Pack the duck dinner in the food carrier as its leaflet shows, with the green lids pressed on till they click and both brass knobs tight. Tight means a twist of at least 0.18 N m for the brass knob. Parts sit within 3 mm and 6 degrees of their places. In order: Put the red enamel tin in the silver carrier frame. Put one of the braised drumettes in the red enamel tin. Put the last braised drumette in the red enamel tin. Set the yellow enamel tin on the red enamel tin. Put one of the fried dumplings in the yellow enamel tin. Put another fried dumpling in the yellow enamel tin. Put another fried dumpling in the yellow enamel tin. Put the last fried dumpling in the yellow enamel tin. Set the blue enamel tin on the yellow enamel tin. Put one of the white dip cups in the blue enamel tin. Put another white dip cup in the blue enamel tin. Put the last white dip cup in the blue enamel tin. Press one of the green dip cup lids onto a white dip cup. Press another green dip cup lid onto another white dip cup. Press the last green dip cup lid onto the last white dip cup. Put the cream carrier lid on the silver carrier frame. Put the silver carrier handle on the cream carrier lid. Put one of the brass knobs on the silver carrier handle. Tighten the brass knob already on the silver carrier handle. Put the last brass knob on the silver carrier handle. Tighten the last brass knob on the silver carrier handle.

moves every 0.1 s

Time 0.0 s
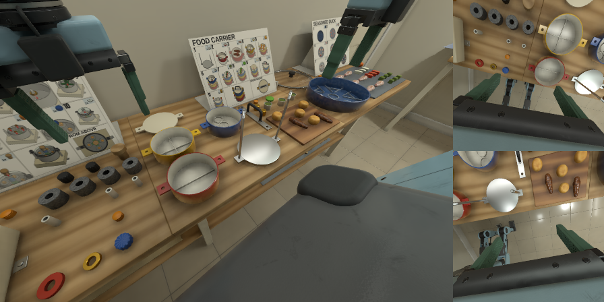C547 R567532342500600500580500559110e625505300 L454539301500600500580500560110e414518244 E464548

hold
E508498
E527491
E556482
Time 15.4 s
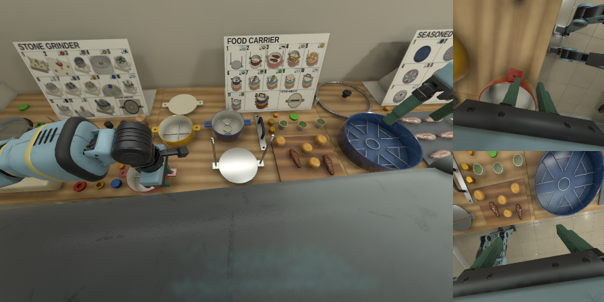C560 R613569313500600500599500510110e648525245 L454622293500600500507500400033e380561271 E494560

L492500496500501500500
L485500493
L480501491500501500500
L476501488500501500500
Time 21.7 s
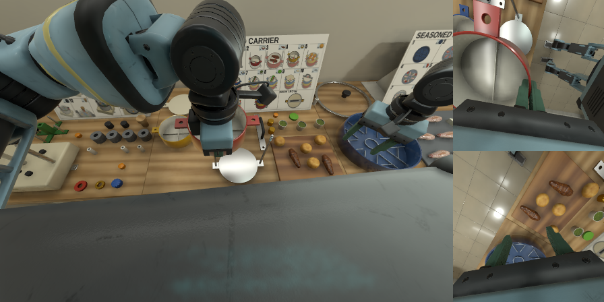C560 R605600314500600500420500561071e647528251 L500577294499600499506499400004e423534300 E494560

R496511501500482500496 L527499504e525494505
R496511500500482500500 L527500504
R496511500500481500500 L527501503
R496511500500481501500 L524504503
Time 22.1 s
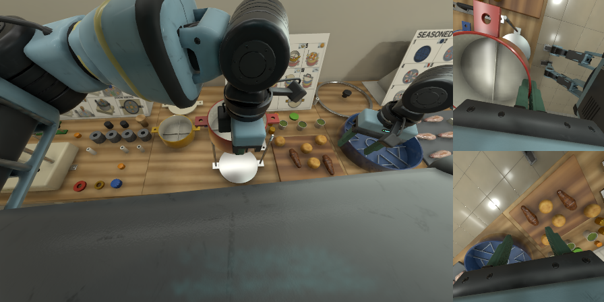C560 R603603313500600500408500539067e646526253 L510576295499600499506499400004e434532301 E494560

R496512499500482501496 L518509502
R497512500500482500500 L512515501
R497512500500482500500 L507519500
R497511501500483500500 L503521501
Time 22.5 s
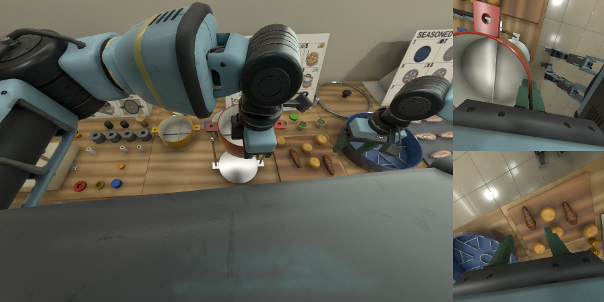C560 R602610313500600499400500510063e645525257 L516584296499600499506499400004e440535302 E494560

R498510501501485500500 L501521500
R498508501501488500500 L499518500
R498506500500492500503 L499513500
R499503500500496500500 L500506500
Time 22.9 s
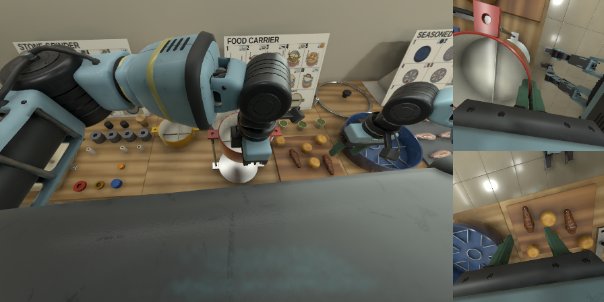C560 R601612313500600500400500494064e644524259 L516590296499600499506499400004e440540302 E494560

R500501500500499500497
L500500500501500500500
R500500500500500500500 L500499500
hold
hold
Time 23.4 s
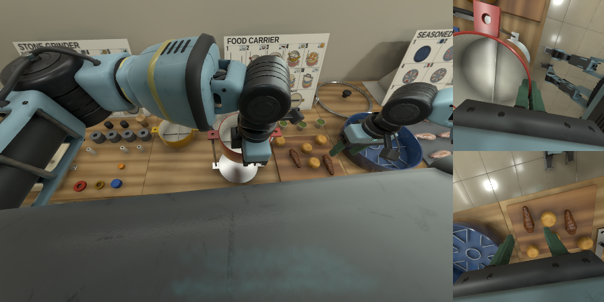C560 R601613313500600500400500493061e644524259 L516591296499600499506499400004e440540302 E494560

hold
L499501500
L499503499
L499503499501499500500
L499503499
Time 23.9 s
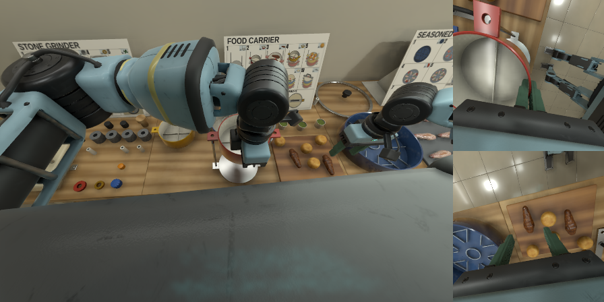C560 R601613313500600500400500493061e644524259 L516592295499600500507500400004e439541302 E494560

L498503499
L498503500501500500500
hold
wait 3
L501500501
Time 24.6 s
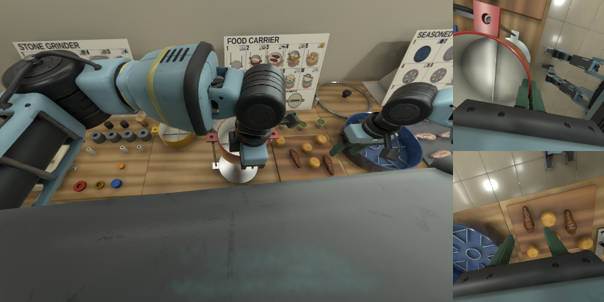C560 R601613313500600500400500493061e644524259 L515593295499600500507500400004e439541302 E494560

L501501502
L500501501
L499501500
L500502500
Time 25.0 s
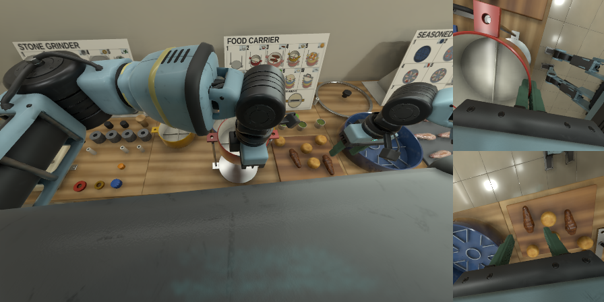C560 R601613313500600500400500493061e644524259 L515594296499600500507500400004e439542302 E494560

L500503500
L500502500
L500502500
L500503500
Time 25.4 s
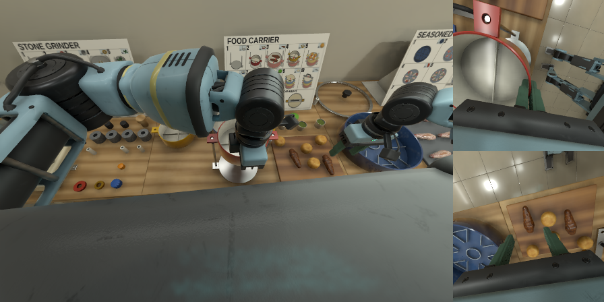C560 R601613313500600500400500493061e644524259 L515595296499600500507500400004e439542302 E494560

L500504500
L500505500
L500506501
L500506500
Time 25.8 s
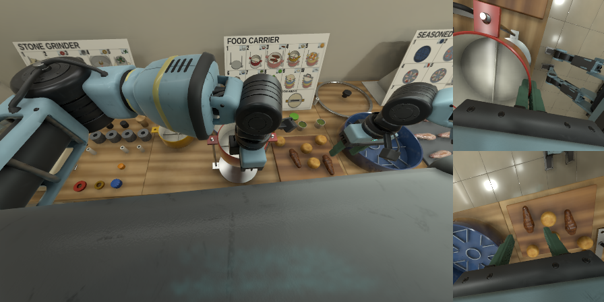C560 R601613313500600500400500493061e644524259 L515598296499600500507500400004e439544302 E494560

L500504500
hold
hold
hold
L500503500
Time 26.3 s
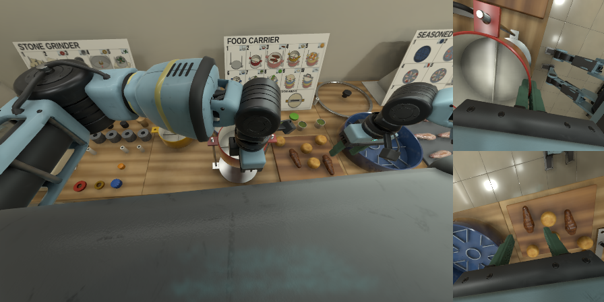C560 R601613313500600500400500493061e644524259 L515599296499600500507500400004e439545301 E494560

L501507500e500500500
L500511500
L500513501
L500517501
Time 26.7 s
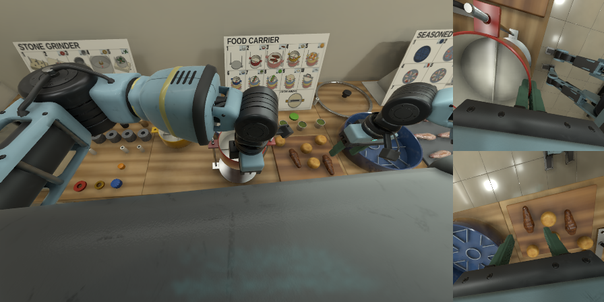C560 R601613314500600500400500493061e644524259 L515604296499600500507500400004e439546301 E494560

L501519501
L501520501
L500521501
L499522501
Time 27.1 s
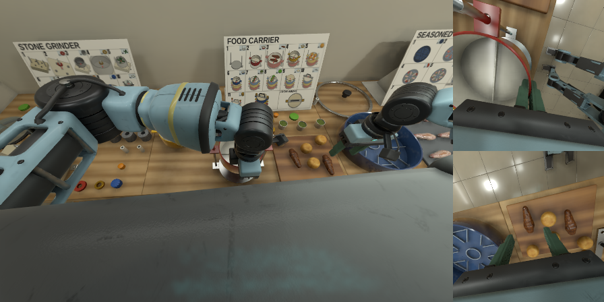C560 R601613314500600500400500493061e644524259 L516612296499600500507500400004e439551301 E494560

L498521501
R500500500 L499519500
L499516500
L500512500
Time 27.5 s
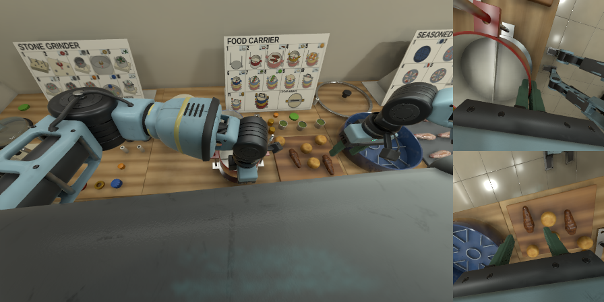C560 R601613313500600500400500493061e644524259 L515621296499600500507500400004e439556300 E494560

L500509500
L500505500
hold
hold
hold
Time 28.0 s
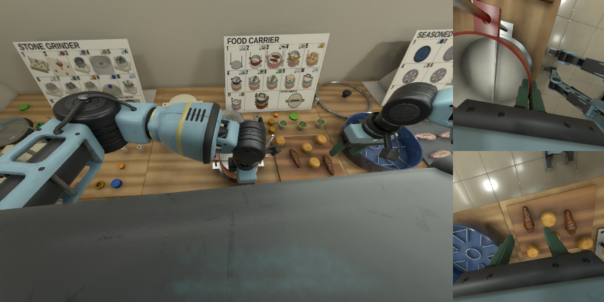C560 R601613313500600500400500493061e644524259 L515624296499600500507500400004e439558300 E494560

L500502500
L501504499
L501506499
L501505500
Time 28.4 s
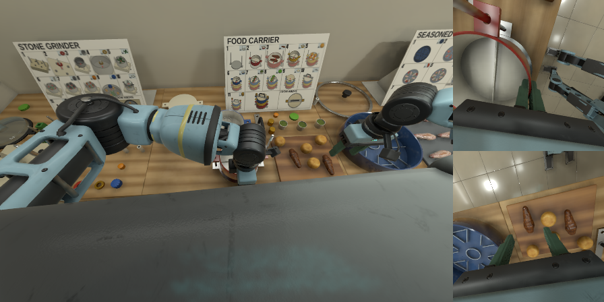C560 R601613313500600500400500493061e644524259 L515626296499600500507500400004e440559299 E494560

L500505500
L500505500e501499500
L500505500
L500505501
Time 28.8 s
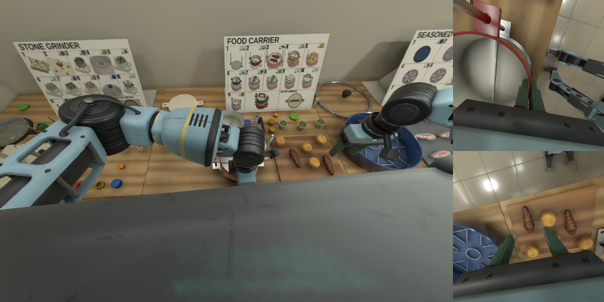C560 R601613314500600500400500493061e644524259 L515628296499600500507500400004e440559299 E494560

L500505500
L499505500
L499504500
L500503500
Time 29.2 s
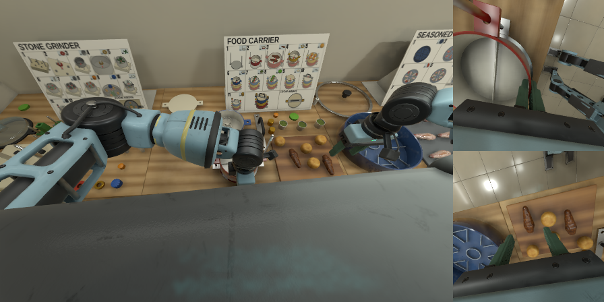C560 R601613314500600500400500493061e644524259 L515630296499600500507500400004e440561299 E494560

L500502500
hold
L500499500
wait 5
L500501499
L500502499
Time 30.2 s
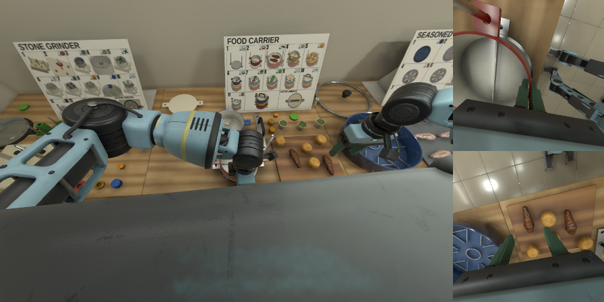C560 R601613314500600500400500493061e644524259 L515631296499600500507500400004e440561299 E494560

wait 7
L500499500
hold
hold
L500500500501500500500
L500500500500500500523
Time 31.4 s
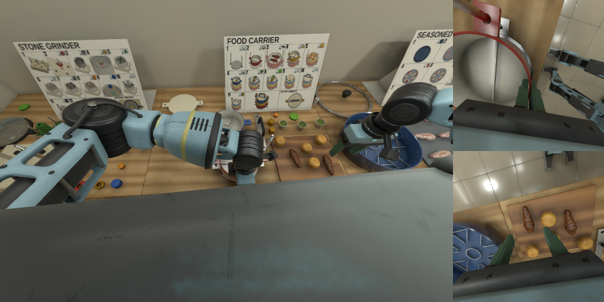C560 R601613314500600500400500493061e644524259 L515631296499600501507501400005e440561299 E494560

L501500500
L501501500
hold
hold
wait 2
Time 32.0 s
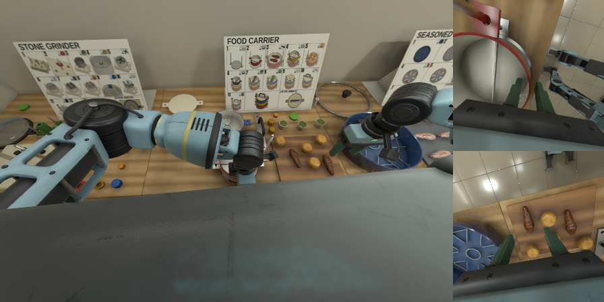C560 R601613314500600500400500493061e644524259 L516631296499600500507500400027e440561299 E494560

L500495500
L500487500
L500477500
L500468500
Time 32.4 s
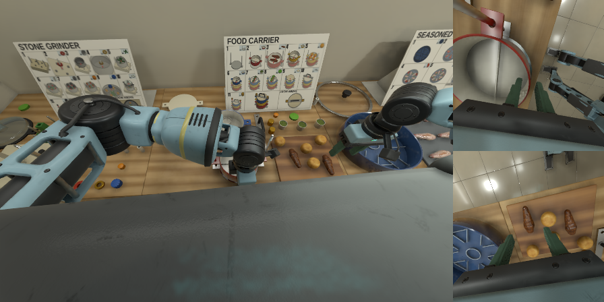C560 R601613314500600500400500493061e644524259 L516626296500600500507500400027e440559300 E494560

L496463500
L491462499
L483464499
L475467499e475478500
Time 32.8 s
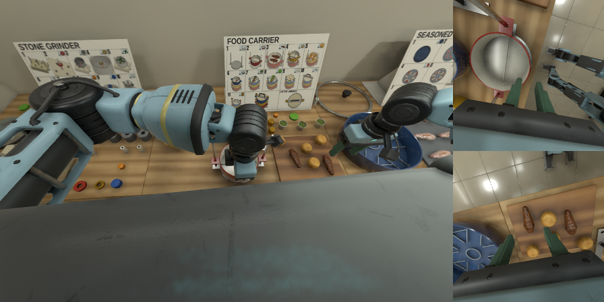C560 R601613314500600500400500493061e644524259 L512610295500600501507501400027e435551301 E494560

L468476502
L463486505
L459494507
L456497508
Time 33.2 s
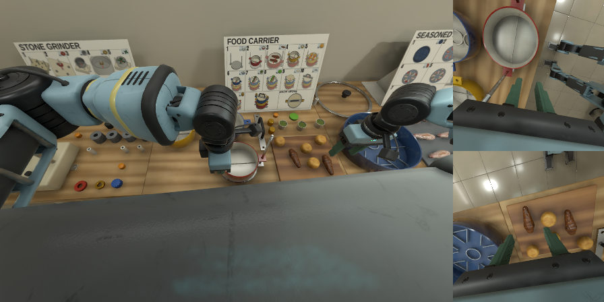C560 R601613314500600500400500493061e644524260 L498603297500600500507500400027e419546299 E494560

L455499508
L456501508499501500500
L461503513
L466506520500500500500e471499485
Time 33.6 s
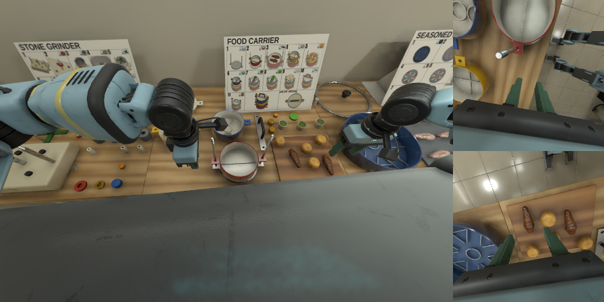C560 R601613314500600500400500493061e644524260 L478603301500600500506500400027e401546291 E494560

L470509528e478499487
L472512533e484502490
L473514536
L474517536
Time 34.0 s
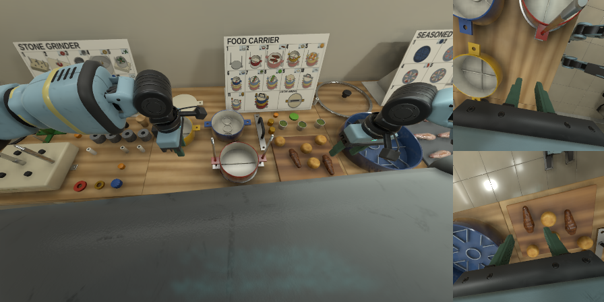C560 R601613314500600500400500493061e644524259 L466606312500600500506500400027e393546286 E494560

L475515534
L476514532
L478514529
L480515526
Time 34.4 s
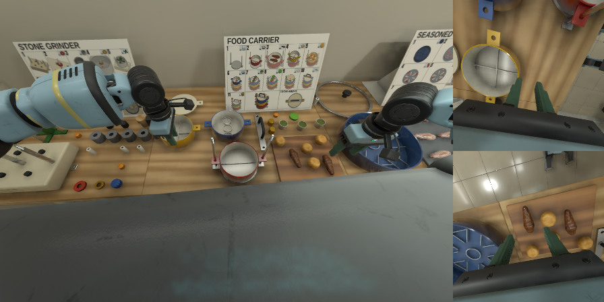C560 R601613313500600500400500493061e644524259 L455614328500600500506499400027e392549285 E494560

L486516518
L493516508
L498511502
hold
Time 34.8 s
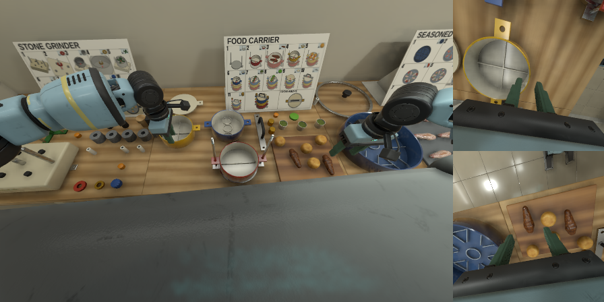C560 R601613313500600500400500493061e644524259 L450620333500600500506500400027e392552284 E494560

hold
hold
hold
R502500500
R504500499
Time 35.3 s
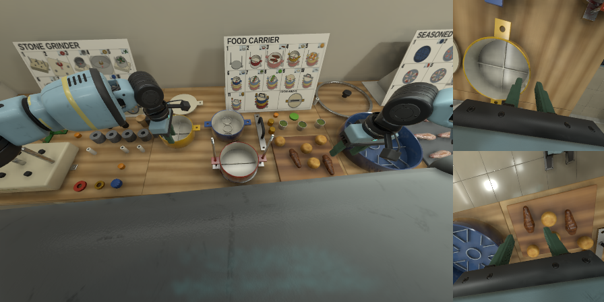C560 R601613313500600500400500493061e644524259 L451620333500600500507500400027e392552284 E494560

R506499498500501499500e501500496
R507499498500502499500e501499495 Le500496500
R508499498500502499500e503502493
R510500497501502498500e503503492
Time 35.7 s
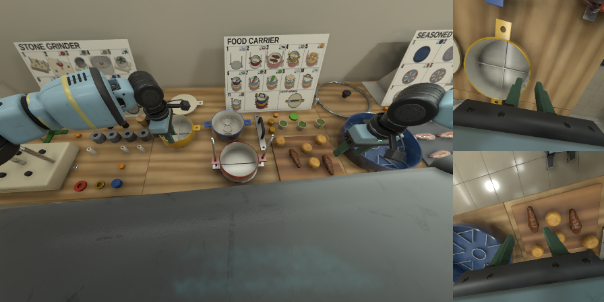C560 R605613313502600500400502496061e645525257 L451620333500600500507500400027e392551285 E494560

R511501496500502498500e504505490
R511500496500502499500e504507489
R510501495500502499500e504508489
R509501495e504509489
